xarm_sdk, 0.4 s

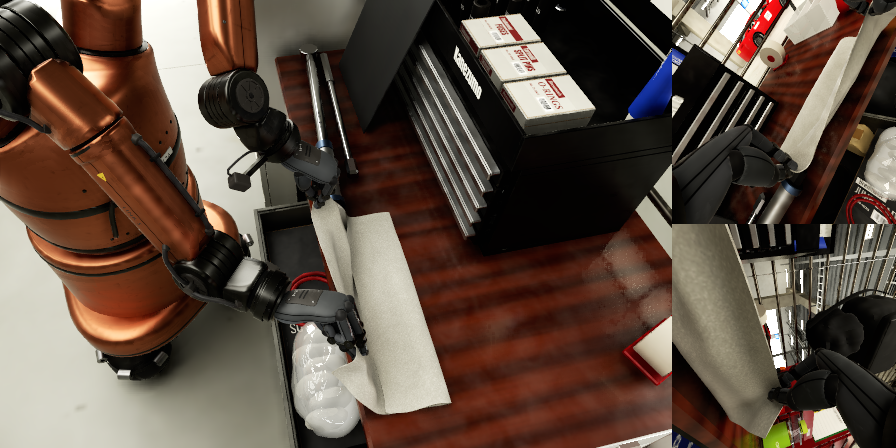R 744 -131 809, 72 -15 -68, 66 48 58, 0, tips 13 34 105, 15 45 106, 5 38 53, -8 36 47. L 566 44 807, -1 1 -100, -87 -49 1, 0, tips 6 -39 103, 15 -40 104, 5 -38 53, -8 -37 47. Camera 854 -364 1417, -32 51 -80, 84 54 1
right.set_servo_cartesian([743.9, -130.8, 808.6, 139.4, 26.3, 105.2])
right.set_gripper_position(0)
right.move_thumb(12.7, 34.3, 105.2)
right.move_index(15.0, 45.1, 106.1)
right.move_middle(5.3, 37.6, 53.0)
right.move_ring(-8.3, 36.1, 46.9)
left.set_servo_cartesian([565.7, 44.4, 806.9, 179.7, 1.0, -60.5])
left.set_gripper_position(0)
left.move_thumb(5.9, -39.0, 103.1)
left.move_index(14.9, -39.6, 104.3)
left.move_middle(5.3, -37.7, 53.1)
left.move_ring(-8.4, -36.5, 46.6)

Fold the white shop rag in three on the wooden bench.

right.set_servo_cartesian([748.4, -144.5, 806.4, 139.1, 25.7, 105.0])
right.move_thumb(13.9, 50.5, 99.2)
right.move_index(16.6, 28.3, 99.0)
right.move_middle(5.4, 37.6, 52.9)
right.move_ring(-8.3, 35.9, 47.0)
left.set_servo_cartesian([568.2, 33.2, 805.3, 179.7, 1.0, -60.5])
left.move_thumb(14.0, -49.7, 99.8)
left.move_index(17.0, -29.7, 100.1)
left.move_middle(5.3, -37.5, 52.8)
left.move_ring(-8.4, -36.5, 46.5)
